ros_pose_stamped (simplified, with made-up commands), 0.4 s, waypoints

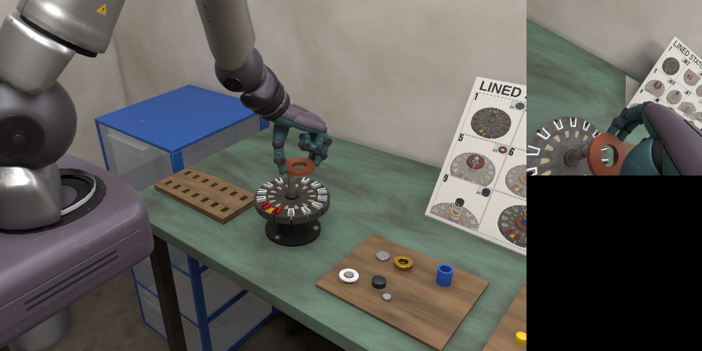R 507 -38 169, 0 -1 -100, 94 -35 0, 52, tips 15 11 124, 24 78 125, 6 78 125, -10 42 57, -22 41 51. Base. Camera -128 -538 592, 64 60 -48, 66 -75 -6
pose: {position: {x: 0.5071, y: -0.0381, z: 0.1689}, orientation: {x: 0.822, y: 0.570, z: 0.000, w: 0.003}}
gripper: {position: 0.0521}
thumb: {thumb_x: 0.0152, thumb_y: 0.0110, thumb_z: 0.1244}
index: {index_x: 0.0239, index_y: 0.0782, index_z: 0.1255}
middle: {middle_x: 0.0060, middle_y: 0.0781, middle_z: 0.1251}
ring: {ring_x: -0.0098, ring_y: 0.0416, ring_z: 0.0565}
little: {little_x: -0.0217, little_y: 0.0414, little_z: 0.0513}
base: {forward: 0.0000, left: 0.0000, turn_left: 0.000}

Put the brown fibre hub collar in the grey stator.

pose: {position: {x: 0.5114, y: -0.0118, z: 0.1638}, orientation: {x: 0.822, y: 0.570, z: 0.003, w: 0.003}}
gripper: {position: 0.0372}
thumb: {thumb_x: 0.0161, thumb_y: 0.0249, thumb_z: 0.1233}
index: {index_x: 0.0236, index_y: 0.0719, index_z: 0.1251}
middle: {middle_x: 0.0060, middle_y: 0.0715, middle_z: 0.1239}
ring: {ring_x: -0.0106, ring_y: 0.0423, ring_z: 0.0558}
little: {little_x: -0.0211, little_y: 0.0406, little_z: 0.0520}
base: {forward: 0.0006, left: 0.0005, turn_left: 0.000}
